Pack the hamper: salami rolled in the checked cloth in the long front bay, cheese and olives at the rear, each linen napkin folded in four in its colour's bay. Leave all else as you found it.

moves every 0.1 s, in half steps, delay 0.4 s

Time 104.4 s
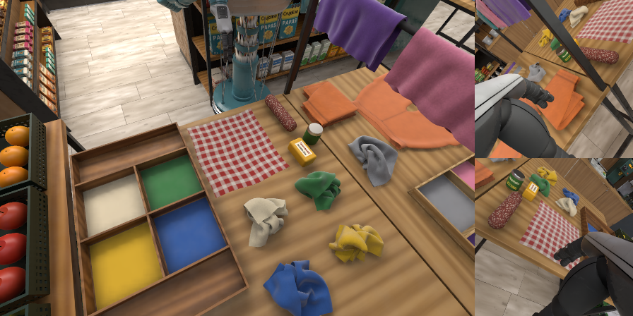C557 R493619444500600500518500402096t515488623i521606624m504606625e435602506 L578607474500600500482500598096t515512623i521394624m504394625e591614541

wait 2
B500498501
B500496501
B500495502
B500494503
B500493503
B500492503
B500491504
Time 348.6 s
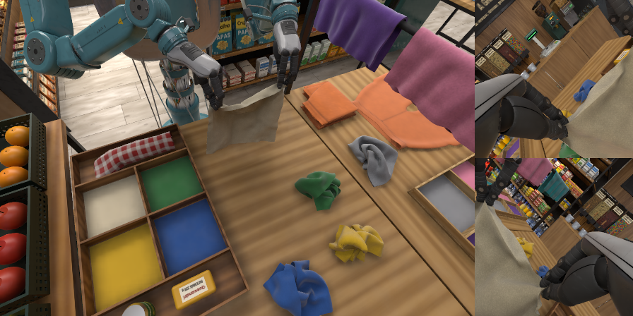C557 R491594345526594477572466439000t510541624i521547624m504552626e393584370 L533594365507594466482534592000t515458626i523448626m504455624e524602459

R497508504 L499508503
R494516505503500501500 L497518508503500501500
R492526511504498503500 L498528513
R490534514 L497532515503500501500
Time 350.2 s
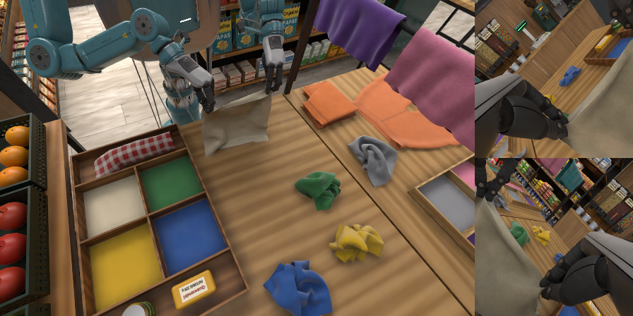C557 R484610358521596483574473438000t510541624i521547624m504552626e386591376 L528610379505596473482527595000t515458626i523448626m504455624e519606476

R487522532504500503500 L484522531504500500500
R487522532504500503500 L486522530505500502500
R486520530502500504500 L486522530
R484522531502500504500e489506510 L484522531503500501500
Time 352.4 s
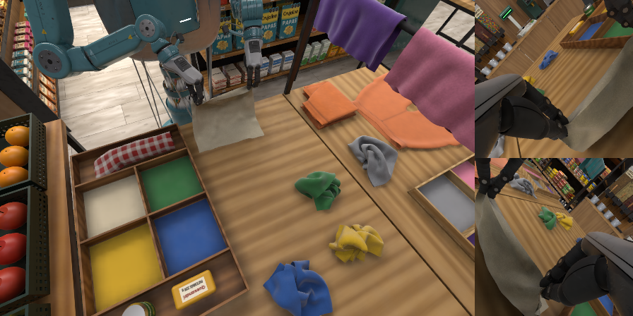C557 R472626382513599489576483437000t510541624i521547624m504552626e377600389 L516627403503599483482517597000t515458626i523448626m504454625e508605503

R505522488 L510520481503500501500
R509520479503500501500 L511518478503500501500
R511518474 L511518474503500501500
R513516473501500502500 L515518472503500501500
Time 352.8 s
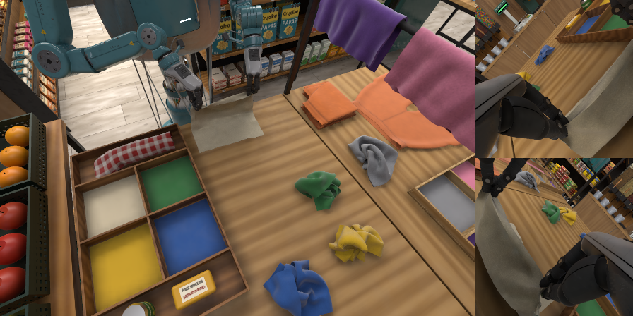C557 R471632381511599491575486436000t510541624i521547625m504552626e376600390 L517632401503599486481514597000t515458626i523448626m504454625e507606500

R515516472502500504500 L515516472
R513518473 L513516473503500501500
R511520474501500502500 L511520474
R510520477502500504500 L512520476504498500500
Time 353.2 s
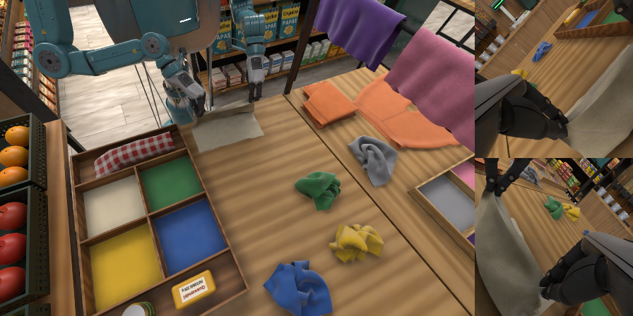C557 R473637377510599492576488436000t510541624i521547625m504552626e378600389 L519637395502599489481511597000t515458626i523448626m504454625e509607494

R509520479504500503500e513494486 L511520478504496500500
R508522480504500503500e511494487 L511522478504496500500
R508524480502500504500 L509524479504496500500
R509524482502500504500 L509524479
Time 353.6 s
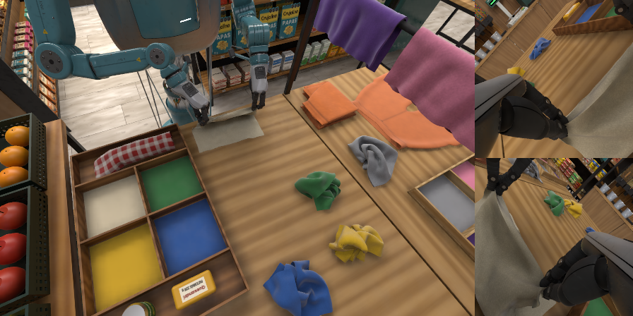C557 R476641371507600494576490436000t510541624i521547625m504552626e381599387 L522641389501600491481509598000t515458626i523448626m504454625e511608487

R509526482504500503500 L510526481504498503500
R509526482505500504500 L510526481505496502500
R509526482505500504500 L509526482507496501500
R507524483503500505500 L507526483505496502500e509498477
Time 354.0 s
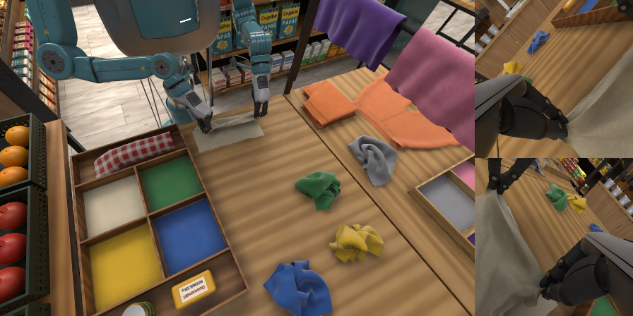C557 R478646367505600496576494436000t510541624i521547625m504552626e384598385 L524646385501600494478506597000t515458626i523448626m504454625e511609482

R505520488502500504500 L505522488504496500500e517496485
R503514492 L505516493e515494490
R500508496 L503508496502498499500e509496495
L502502499e504500498
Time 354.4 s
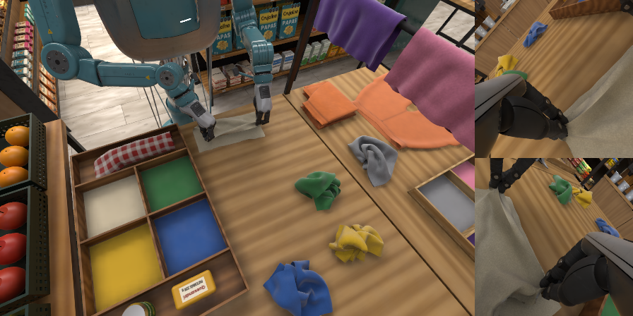C557 R480652363501600499577498436000t510541624i521547625m504552626e388598384 L526652381500600499476501597000t515458626i523448626m503454625e512609476

hold
R500500500501500502500
hold
hold
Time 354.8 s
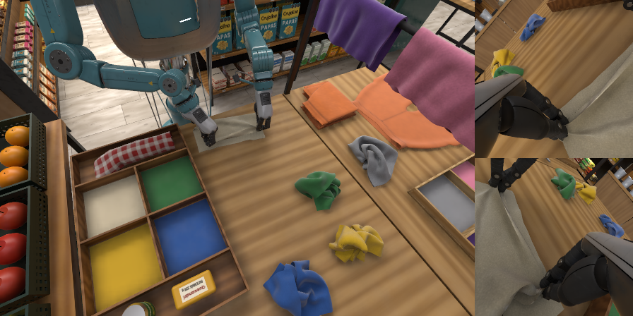C557 R480654362500600500577500436000t510541624i521547625m504552626e389597384 L527654379500600500474500597000t515458626i523448626m503454625e514608475

R500500500500502500500t507523491 Lm501506497
Rt506513495i499496498m500498497 Lt501486494i497509496m501498499
R499500498500504500500t505493499i500514501m500512499 L502500499t500507499i499491500m500486501
R498498496500504500500t505479500i500523501m500517499 L501498497499502503500t501517499i498482499m500474502
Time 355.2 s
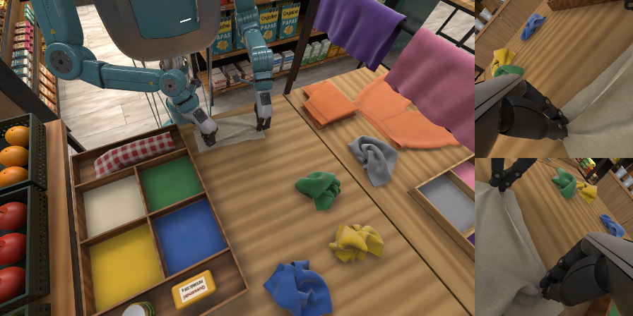C557 R480654362500600500577500436000t510541624i521547625m504552626e389598384 L527654379500600500474500596000t515458626i523448626m503454625e514608475

R498498496500504500500t505476501i500525500m500515499 Lt500523499i499480500m501478501
R499498498499506498500i500518500m500513500 L501498497t500519499i499484499m501484499
R499498498t500494500i500507500m500507500 Lt499510499i499493499
R501498497500502500500i500501500 Lt500503500m500497500
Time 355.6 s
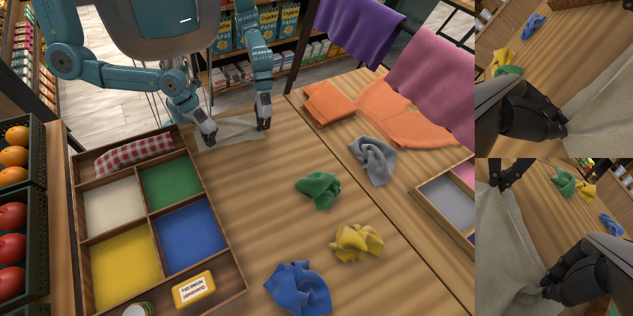C557 R480654362500600500575500434003t512539623i521554625m504559625e389598384 L527654379500600500474500597000t515459625i522444626m504446625e514608474

hold
hold
hold
R498486501 L503488501
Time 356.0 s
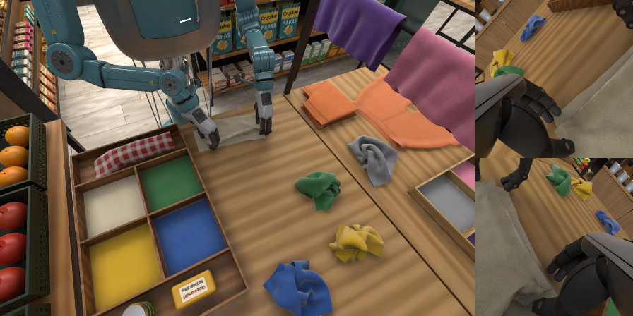C557 R480654361501600500573499432041t515519624i521575625m504574625e389598385 L527654379499600500475500597039t515480624i521426625m504426625e514608474

R497470504500498500500 L504474503
R497456504500494500500 L505458504499500498500
R495448503500492500500 L505450506
R493454504500486500500 L506450511
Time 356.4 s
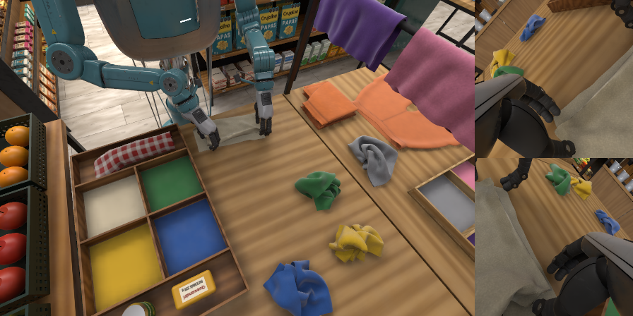C557 R480653361500600500573500432041t515519624i521575625m504575625e389598385 L527654379499600500475500597040t515481624i521425625m504425625e514608474

R494466505501478502500 L504452512499500498500
R494472505501472502500e482474469 L502456517497500499500
R492476506500468500500 L500458522497500499500
R489478506500466500500 L499460528497502499500
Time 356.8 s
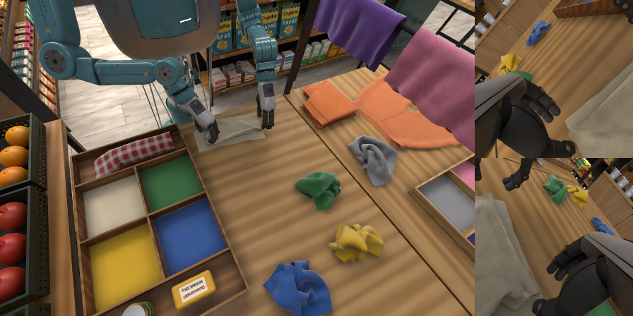C557 R479643362501600500577499437041t515519624i521574625m504575625e386596381 L528643380500600499475501597040t515481624i521425625m504425625e517607475

R489480506500466500500 L499460532497502499500
R490482507500466500500 L497462538497502499500
R489484506500466500500 L495464543496502500500
R488486506500466500500 L494468548
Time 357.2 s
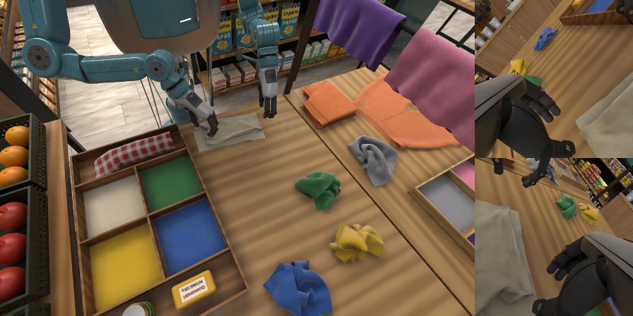C557 R477637363500600500590500456041t515519624i521574625m504575625e382590375 L528634385501600497475503597040t515481624i521425625m504425625e518607479

R489488508502466499500 L491470552497502499500
R486492507503466501500 L491470557497502499500
R486494507501468502500 L492474558497502499500
R488496506500474500500 L492482549497500499500
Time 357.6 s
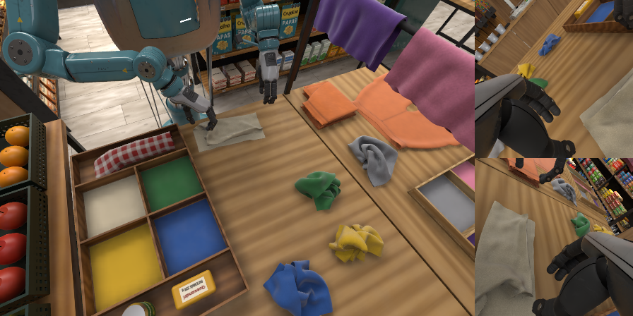C557 R475634365500600499598500480041t515519624i521574625m504575625e378585370 L527626394501600494476506597040t515481624i521425625m504425625e520606488

R491498505500480500500 L493488538
L497494520500500500500
hold
R500500500 L500500500
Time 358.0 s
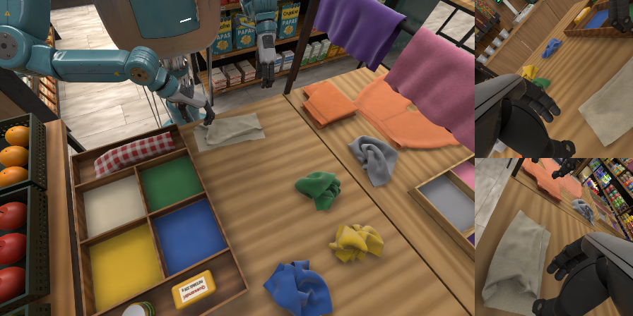C557 R472632366500600499600500501041t515519624i521574625m504575625e377582368 L526621404502600492478509597040t515481624i521425625m504425625e520604497

L500500500
R500500500500498500500
R505504502500496500500 L501508493
R511508503500492500500 L501516484
R513514504500488500500 L500524473503500501500
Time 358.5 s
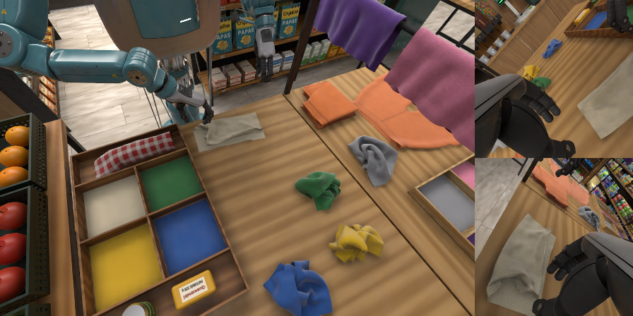C557 R471632367500600500600500508041t515519624i521574625m504575625e376580367 L525620408502600491477509597040t515481624i521425625m504425625e519602502

R518518504500486500500 L500530466
R519520506500484500500 L502534465
R519520506500484500500 L501536468503502501500
R517522507502484499500 L501536468
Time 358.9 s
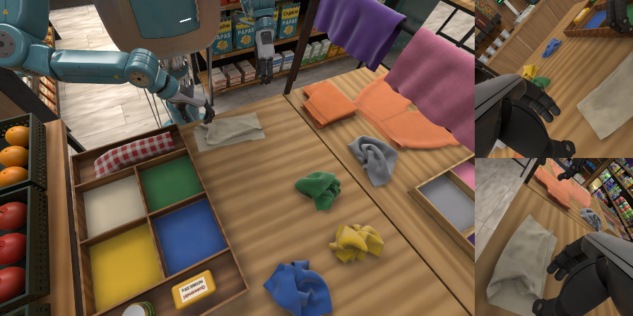C557 R473633367500600500599500512041t515519624i521574625m504575625e378580366 L525622406502600492477509597040t515481624i521425625m504425625e518603499

R517522507502484499500 L501536468503500501500
R514522506500484500500 L499536469
R513522504500484500500 L500538470
R513522502500486500500 L501540472502500499500
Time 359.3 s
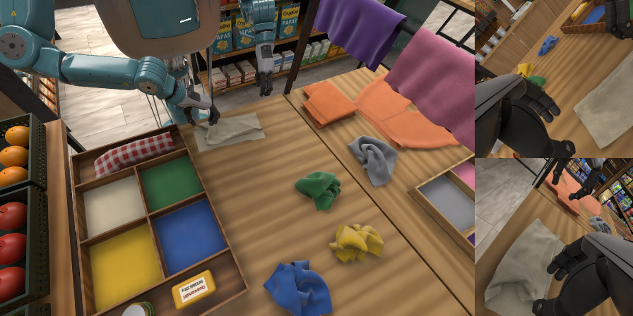C557 R477638368500600500597500524041t515519624i521574625m504575625e384581367 L525629399501600494478506597040t515481624i521425625m504425625e518605493

R512522505500486500500 L502538474503500501500
R509524504500488500500 L500538475503500501500
R508526503500492500500 L501540477503500501500
R506528503500494500500 L501542477503500501500
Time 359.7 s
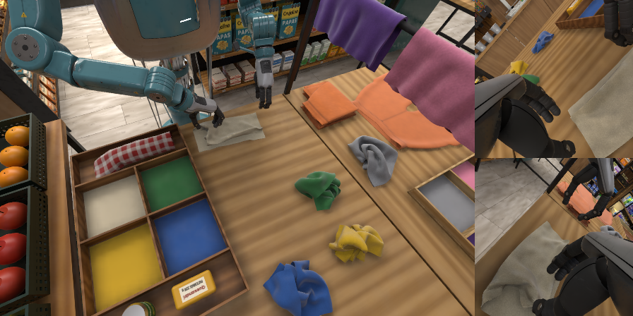C557 R480643369500600501594500535041t515519624i521574625m504575625e389582368 L525638392501600495478505597040t515481624i521425625m504425625e516607488

R506526503500494500500 L501542479503500501500
R506522503500494500500e514500502 L501534484503500501500
R504516503e512498501 L501524488
R500508500500498500500e505500502 L501512493
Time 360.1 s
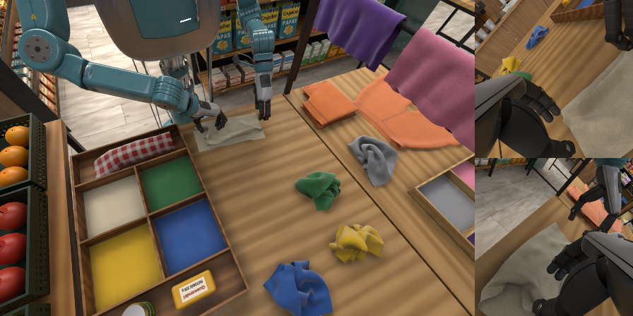C557 R482648370500600500591500542041t515519624i521574625m504575625e393584369 L526646387500600498478502598040t515481624i521425625m504425625e515607482

L499504498500500500500
hold
hold
R502502499 L502502499
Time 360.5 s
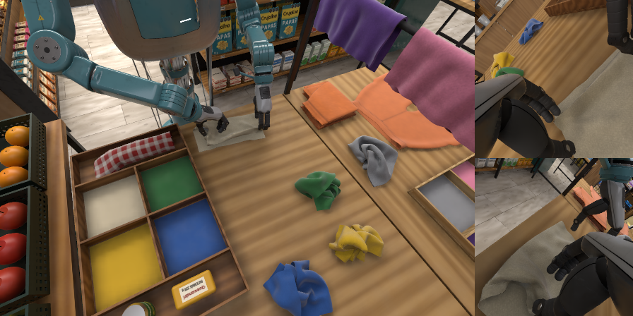C557 R483652371500600501589500545041t515519624i521574625m504575625e396584370 L526653384500600500478500598040t515481624i521425625m504425625e515608479

R503506501 L502504499
R503508501 L501506497
R503510501498500501500 L501506497
R504510500 L501508497
R505512502 L501508497
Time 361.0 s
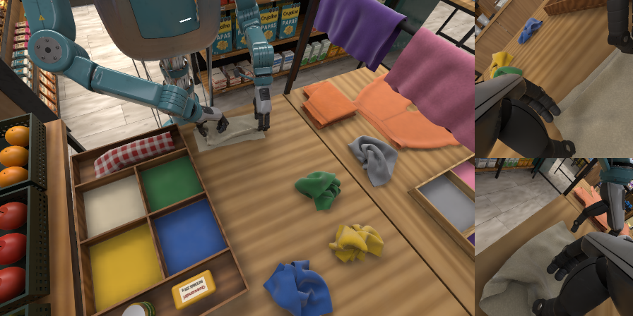C557 R483653371500600501589500546041t515519624i521574625m504575625e396584370 L526654383500600500478500598040t515481624i521425625m504425625e515608479

R503510501 L501508497
R503506501499502498500
L499502498
hold
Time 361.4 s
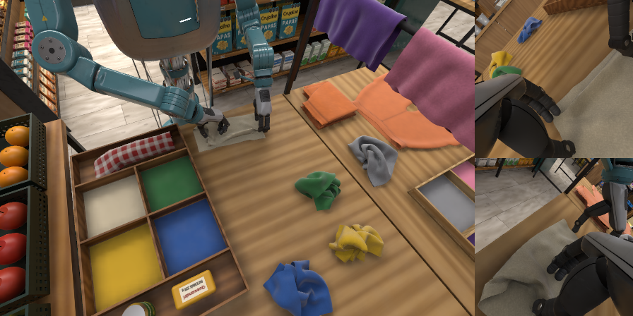C557 R484655371500600500589500546041t515519624i521574625m504575625e398585371 L526655383500600500478500598040t515481624i521425625m504425625e515608478

hold
hold
hold
R500502500
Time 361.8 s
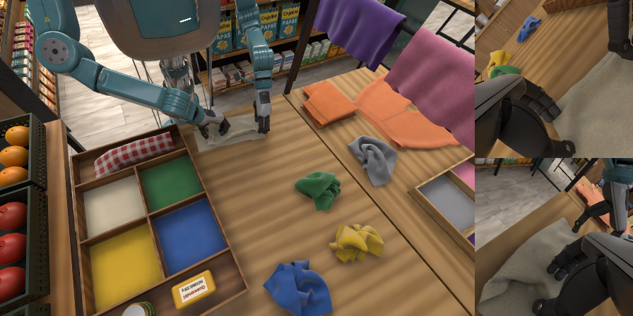C557 R484656371500600500589500545041t515519624i521574625m504575625e398585372 L526656382500600500478500598040t515481624i521425625m504425625e514608478

hold
R500502500
R500502500
R500502500
R500502500
hold
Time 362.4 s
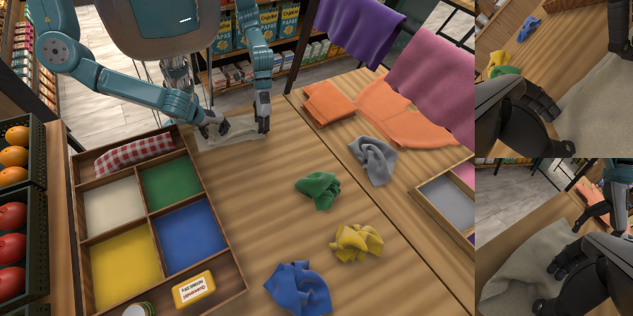C557 R484656371500600500589500545041t515519624i521574625m504575625e398586372 L526656382500600500478500598040t515481624i521425625m504425625e514608478

hold
Rt500497500i500503500m500503500
R497502495t501491500i500508500m500508500
R492502489t501483500i500513500m500513500
R490502485t501480499i500514500m500513500
R491502487t500482499m500509500
R491502487m500506501
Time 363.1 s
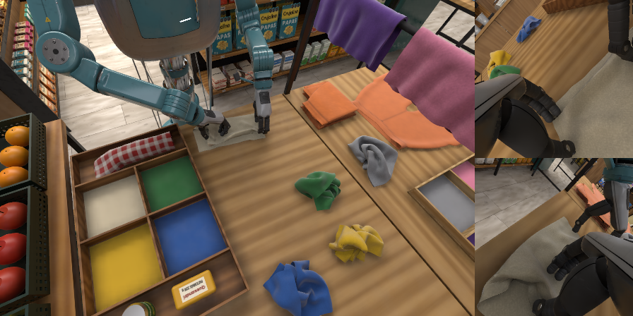C557 R484657371500600500589500545044t515518624i521576625m504576625e398586372 L526656382500600500478500598040t515481624i521425625m504425625e514608478

R491502487t499499500i500501500m500504500
R495504491t500506501
R498504496t500507501m500501500
hold
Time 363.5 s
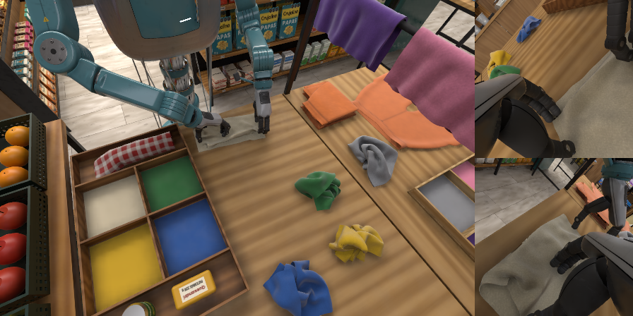C557 R483657368500600500589500545077t516498624i521590626m504589625e397585371 L526656382500600500478500598040t515481624i521425625m504425625e514608478

Rt500507500i500496500m500498500
Rt500514500i500490500m500494500
Rt501521500i500486500m500490500
Rt500515500m500491500
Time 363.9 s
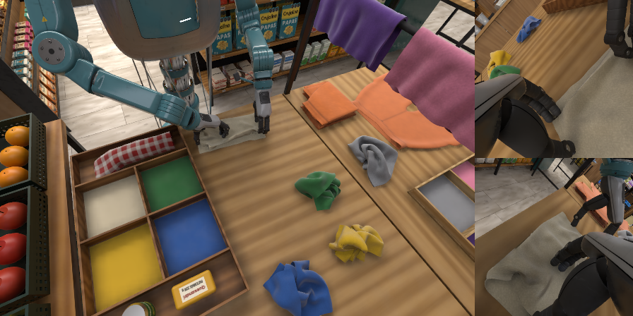C557 R482657367501600500589499545078t515500624i521591625m504594625e396585371 L526656382500600500478500598040t515481624i521425625m504425625e514608478

Rt500506499m500493500
Rt500502499i500495499m500493500 L500502500
Rm500494500 L500504500
Rt500499500i500497500 L500504500
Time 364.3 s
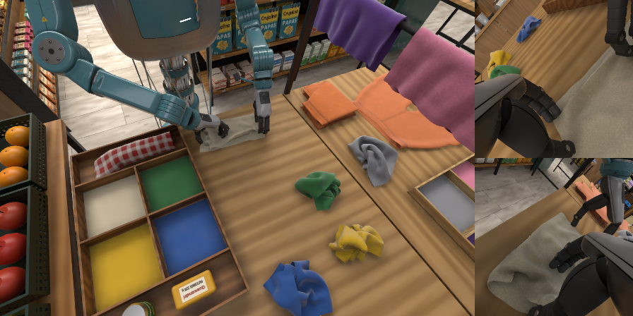C557 R482657367501600500589499545053t516516625i521581626m504586625e396585371 L526656382500600500478500598040t515481624i521425625m504425625e514608478

Ri500498500m500497500 L500504500502500499500
Rm500497500 L500504500
Ri500499500 L500504500
Li500500501
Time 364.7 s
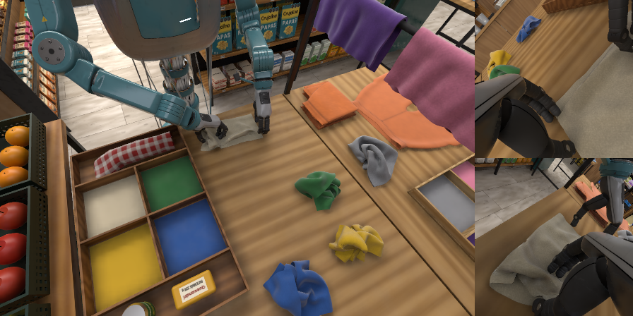C557 R482657367501600500589500545043t516519624i521576625m504579625e396585371 L526656382500600500478500598040t515481624i521425625m504425625e514608478

hold
Li501500501
Rt499499500
Lt500502500i501497500m500498500
L499504498t500508500i500490500m500492500
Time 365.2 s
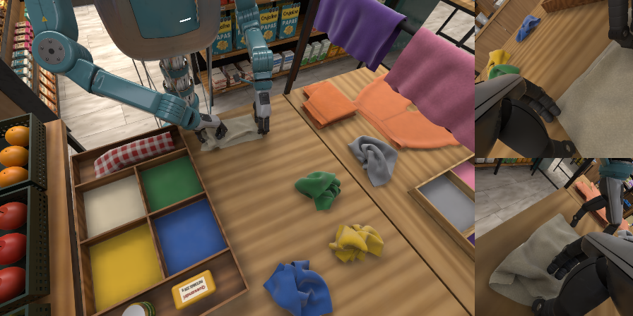C557 R482657367501600500589500545042t516518624i521574625m504575625e396585371 L526657382500600500478500598040t515481624i521426626m504426625e514608478

L502504495t500511500i500485500m500489500
L503504492i500485499m500492500
L503504492i500489499
L503504492
L503504492i500498500
Li500504500
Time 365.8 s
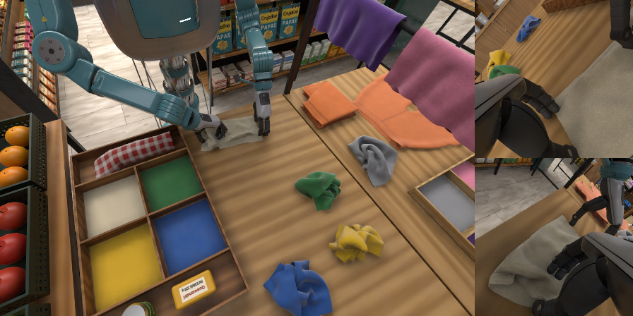C557 R482657367501600500589500545042t515518624i521574625m504575625e396585371 L526657382500600500478500598057t515489624i521416626m504417625e514608477

Li500506500m500497500
Li500506501m500496501
Li500504501
Li500504501
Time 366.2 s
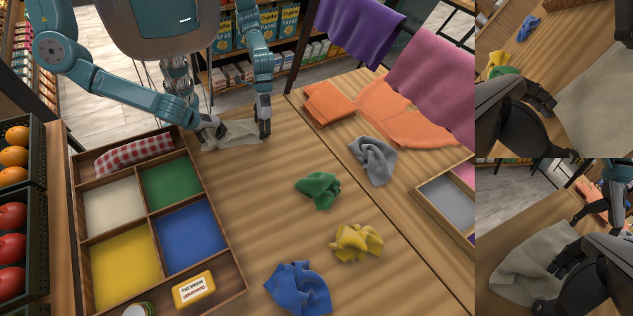C557 R482657367501600500589500545042t515518624i521574625m504575625e396585371 L527657380500600500478500598064t515492624i521409625m504417625e515608475

L500504500
L500502500m499498500
R500496500 L501494502m499499500
R499488498 L502482504
R500476500 L502464504i500500499m500501500
R500468500501502502500t500495500i500506500m500505500 L503452505i500499499m501502500
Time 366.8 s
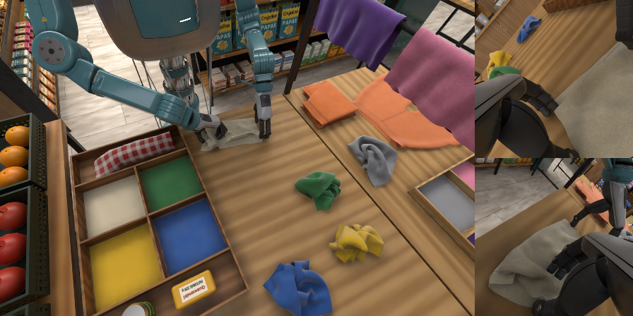C557 R482657367501600500589500545042t515518624i521574625m504575625e396585371 L527657380500600500478500598063t515492624i521415626m504414626e515608475

R500500500500500500500t500490500i500512500m500511500 L500500500i500498500
Rt500485500i500516500m500515500
Rt500489500
Ri500506500
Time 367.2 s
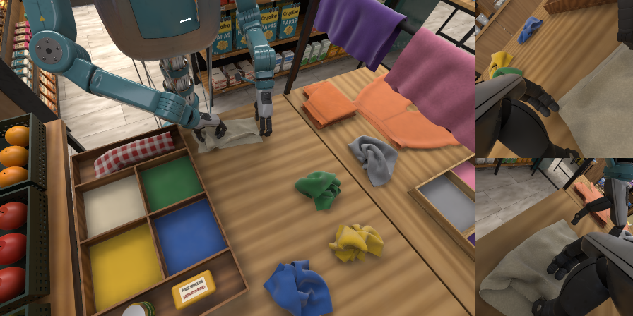C557 R481653367500600500589500545042t515518624i521574625m504575625e395584369 L527651380500600500478500598062t515492624i521417625m504413626e516607476

hold
hold
R500496500 L501492502
R500488500 L501482502
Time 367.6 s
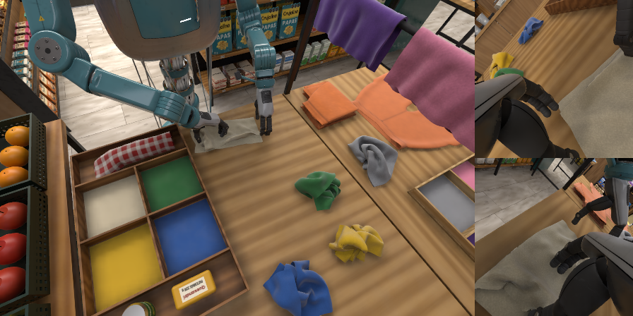C557 R481654367500600500589500545072t515503624i521590625m504590625e395584370 L527653380500600501478500598062t515492624i521415626m504415626e516608476

R500478500500502500500 L503468505
R497470499500504500500 L504456507498500501500
R497466499 L502452512
R497466499500502500500 L500454518497500499500
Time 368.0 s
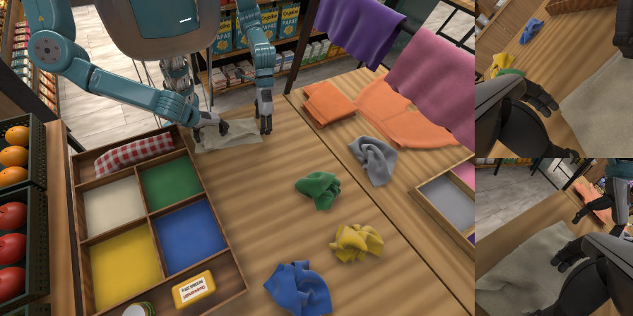C557 R481653367500600500589500545074t515502624i521591625m504591625e395584370 L527651381500600500478500598062t515492624i521415626m504415626e516607476

R495468498501506502500 L499458521496502497500
R493470499501508502500 L500458525496502500500
R491472496500510500500 L498460530496502500500
R487472493500510500500 L498460535
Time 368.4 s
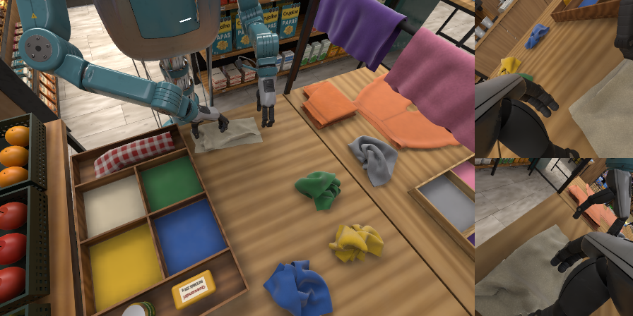C557 R481647366501600499590500543074t515502624i521591625m504591625e393583368 L528642383500600499478501598062t515492624i521415626m504415626e517607477

R484472490500510500500 L494462539497502499500
R480474488500510500500 L495464543496502500500
R476476485502510499500 L494468548496502500500
R474476484502510499500 L492470554497502499500
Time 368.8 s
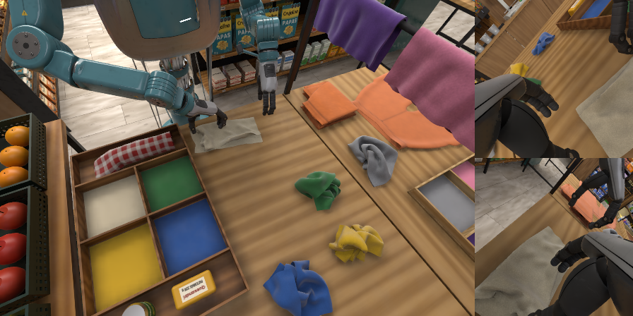C557 R479640366500600499593500537074t515502624i521591625m504591625e388580366 L527632389501600496479504598062t515492624i521415626m504415626e520606484

R475480486500510500500 L492474549497502499500
R481486490 L494482539
R490492494500504500500 L497490524
R495496496 L500498509500500500500
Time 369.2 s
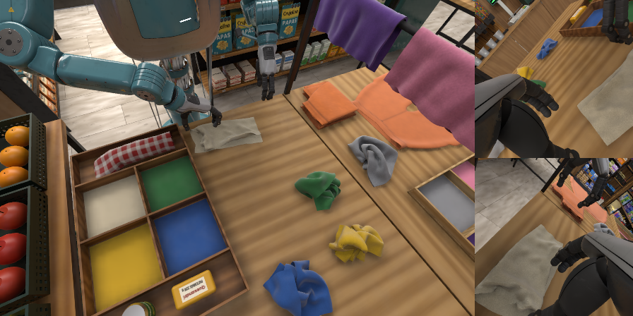C557 R474634363500600500596500529074t515502624i521591625m504591625e382578364 L526625400501600492481508598062t515492624i521415626m504415626e520604495

L500500500
hold
Rt500503500i500499500m500499500
R504506503t500508500i500493500m500493500
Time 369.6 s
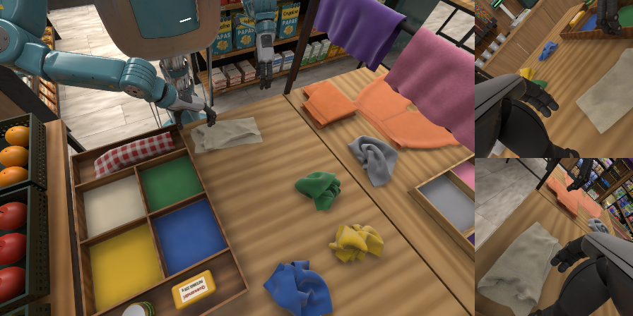C557 R471632361500600500597500526074t515502624i521591625m504591625e378577364 L525622405502600491481509598062t515492624i521415626m504415626e520602501

R508512507t500513500i500488500m500488500
R511522512t500513500i500487500m500488500
R515532515500498500500t500502500i500498500m500500501
R515538515t501508500i500495500m500498500e519512506
R513538516t500502500m500496500
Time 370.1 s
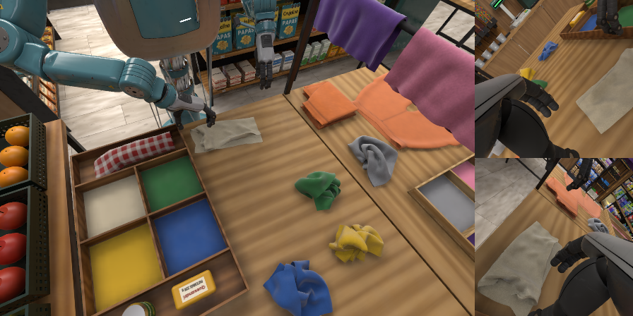C557 R472633361500600500597500526065t515507624i521587625m504587625e379577364 L525622405502600491481509598062t515492624i521415626m504415626e520602501

R508538511t500503500m500495500
R506540511501498502500t500501500m500499500
R501540506t501510498i500493499m500498499
R497540506t500499500i500499500m499500500
